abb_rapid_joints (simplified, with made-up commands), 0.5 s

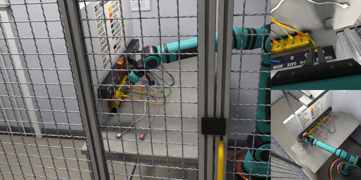R joints -37 -4 102 -18 43 26, 647 376 182, 63 21 -74, -32 95 -1, 13. Camera -253 1452 901, 54 -70 -47, -82 -57 -9
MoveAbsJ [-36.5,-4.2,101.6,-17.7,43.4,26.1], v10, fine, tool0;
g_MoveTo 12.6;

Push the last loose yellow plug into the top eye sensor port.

MoveAbsJ [-37.1,-2.4,100.1,-16.0,42.2,23.7], v60, fine, tool0;
g_MoveTo 0.0;
